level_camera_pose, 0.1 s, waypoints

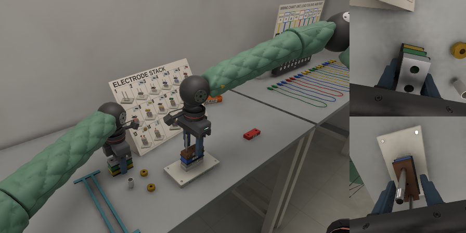R 53 468 589, 0 100 0, -61 0 80, 46. L -200 549 589, 0 100 0, 61 0 -79, 38. Camera 561, -1 51 86, 100 2 0
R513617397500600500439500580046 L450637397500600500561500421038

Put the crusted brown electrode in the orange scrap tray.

R513617397500600500438500579000 L450638397500600500561499421028
